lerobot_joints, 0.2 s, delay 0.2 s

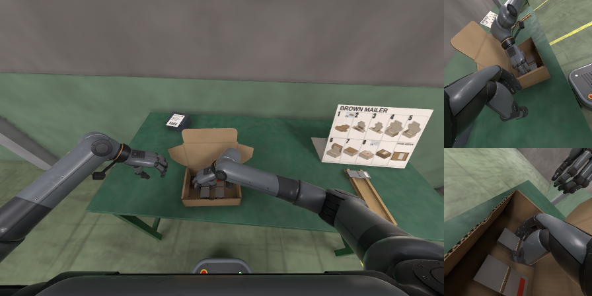R joints 37 29 -63 101 61 -56 -27, 446 73 19, 0 0 -100, -2 100 0, 34, tips 17 27 123, 26 78 124, 6 78 124, -14 43 56. L joints -2 63 -4 124 90 -73 -45, 439 270 144, 0 0 -100, -28 96 0, 40, tips 16 -18 124, 26 -75 125, 6 -75 124, -15 -75 121. Torso joints 760. Base. Head 0 49. Camera 128 0 662, 66 0 -75, 0 -100 0
{"right_j1.pos": 36.9, "right_j2.pos": 29.1, "right_j3.pos": -62.9, "right_j4.pos": 100.5, "right_j5.pos": 61.4, "right_j6.pos": -55.7, "right_j7.pos": -27.3, "right_grip.pos": 36, "right_thumb_x.pos": 16.7, "right_thumb_y.pos": 27.0, "right_thumb_z.pos": 123.0, "right_index_x.pos": 26.4, "right_index_y.pos": 77.7, "right_index_z.pos": 124.5, "right_middle_x.pos": 5.6, "right_middle_y.pos": 77.8, "right_middle_z.pos": 124.0, "right_ring_x.pos": -13.6, "right_ring_y.pos": 43.2, "right_ring_z.pos": 56.2, "left_j1.pos": -2.4, "left_j2.pos": 62.9, "left_j3.pos": -3.6, "left_j4.pos": 123.6, "left_j5.pos": 89.6, "left_j6.pos": -72.9, "left_j7.pos": -44.5, "left_grip.pos": 42, "left_thumb_x.pos": 16.5, "left_thumb_y.pos": -18.1, "left_thumb_z.pos": 123.6, "left_index_x.pos": 26.1, "left_index_y.pos": -74.9, "left_index_z.pos": 125.1, "left_middle_x.pos": 5.6, "left_middle_y.pos": -75.1, "left_middle_z.pos": 124.5, "left_ring_x.pos": -15.1, "left_ring_y.pos": -75.3, "left_ring_z.pos": 121.0, "t1.pos": 759.7, "forward.pos": 0.0, "left.pos": 0.0, "turn_left.pos": 0.0, "pan.pos": -0.1, "tilt.pos": 48.8}

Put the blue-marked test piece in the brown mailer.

{"right_j1.pos": 36.9, "right_j2.pos": 29.0, "right_j3.pos": -63.0, "right_j4.pos": 100.6, "right_j5.pos": 61.2, "right_j6.pos": -55.7, "right_j7.pos": -27.2, "right_grip.pos": 42, "right_thumb_x.pos": 16.7, "right_thumb_y.pos": 24.6, "right_thumb_z.pos": 123.2, "right_index_x.pos": 26.5, "right_index_y.pos": 80.9, "right_index_z.pos": 124.4, "right_middle_x.pos": 5.6, "right_middle_y.pos": 81.1, "right_middle_z.pos": 124.0, "right_ring_x.pos": -13.4, "right_ring_y.pos": 43.3, "right_ring_z.pos": 56.2, "left_j1.pos": -2.4, "left_j2.pos": 62.9, "left_j3.pos": -3.6, "left_j4.pos": 123.6, "left_j5.pos": 89.6, "left_j6.pos": -72.9, "left_j7.pos": -44.5, "left_grip.pos": 42, "left_thumb_x.pos": 16.6, "left_thumb_y.pos": -18.2, "left_thumb_z.pos": 123.6, "left_index_x.pos": 26.1, "left_index_y.pos": -74.8, "left_index_z.pos": 125.1, "left_middle_x.pos": 5.6, "left_middle_y.pos": -75.7, "left_middle_z.pos": 125.1, "left_ring_x.pos": -15.4, "left_ring_y.pos": -74.6, "left_ring_z.pos": 121.2, "t1.pos": 759.7, "forward.pos": 0.1, "left.pos": -0.1, "turn_left.pos": 0.0, "pan.pos": -0.3, "tilt.pos": 48.9}
